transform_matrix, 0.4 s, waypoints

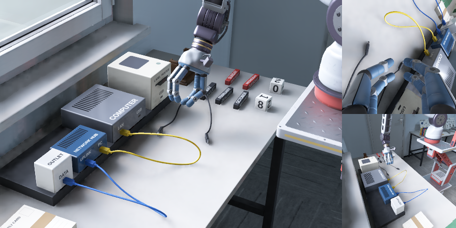R 671 -43 850, 7 57 -82, 64 60 47, 20, tips 19 -18 146, 18 18 146, -18 18 147, -18 -18 146. Base. Camera 3 1244 1661, 41 -75 -51, -87 -49 2
matrix: -0.761 0.645 0.070 0.671 0.563 0.603 0.565 -0.043 0.322 0.470 -0.822 0.850; gripper: 0.020; thumb: 0.019 -0.018 0.146; index: 0.018 0.018 0.146; middle: -0.018 0.018 0.147; ring: -0.018 -0.018 0.146
base: 0.000 0.000 0.000

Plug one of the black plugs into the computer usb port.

matrix: -0.481 0.877 0.004 0.685 0.555 0.301 0.776 -0.040 0.679 0.375 -0.631 0.840; gripper: 0.019; middle: -0.018 0.017 0.147
